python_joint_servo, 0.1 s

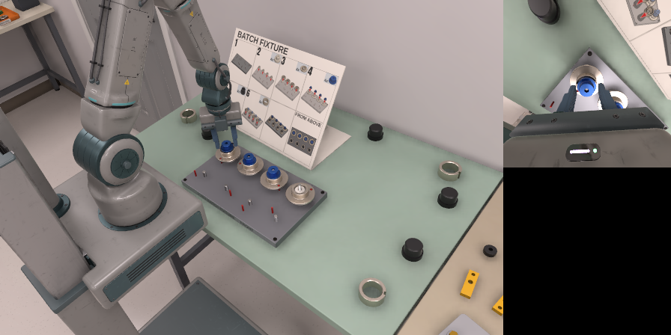R joints -2 26 5 137 -6 17 -36, 394 40 78, -1 1 -100, 74 -67 -1, 41. Torso joints 612. Base. Camera -169 -729 850, 47 56 -68, 68 -72 -12
arm.servo_j([-0.036, 0.459, 0.087, 2.395, -0.109, 0.299, -0.622])
arm.gripper.move(0.041)
torso.move(0.612)
base.move(0.000, 0.000, 0.000)

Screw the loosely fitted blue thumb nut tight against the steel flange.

arm.servo_j([0.081, 0.465, 0.215, 2.400, -0.304, 0.302, -0.969])
